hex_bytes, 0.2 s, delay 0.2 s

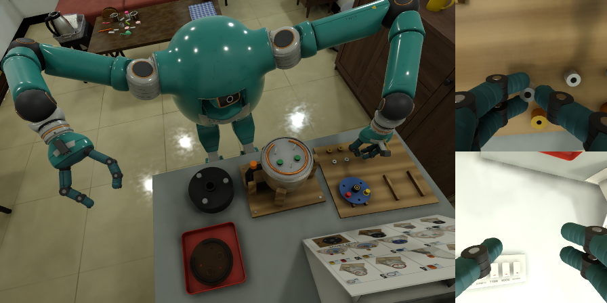R -336 462 205, 53 54 -66, 78 0 62, 50, tips 0 -34 146, 12 33 147, -12 33 147. L 384 736 426, -1 100 1, -100 -1 2, 3, tips 0 11 145, 12 -9 147, -12 -10 147. Base. Camera 784, -9 84 53, 99 11 0

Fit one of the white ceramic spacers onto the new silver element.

8008008008008008009B48008008008008008008008008008017FD6F9800800800FFF800800800800800800800800800800800800
